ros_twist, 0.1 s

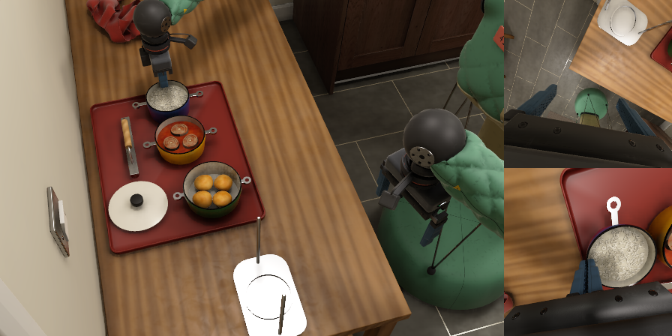R 840 -510 63, 0 0 -100, 27 96 0, 3. L 695 215 288, 0 0 -100, 0 -100 0, 110. Camera 1200 533 1153, -31 -50 -81, -86 52 0

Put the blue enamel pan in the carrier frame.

right_twist: {linear: {x: -0.001, y: -0.002, z: 0.042}, angular: {x: 0.00, y: 0.00, z: 0.00}}
right_gripper: {position: 0.000}
left_twist: {linear: {x: 0.000, y: -0.001, z: 0.000}, angular: {x: 0.00, y: 0.00, z: 0.00}}
left_gripper: {position: 0.110}
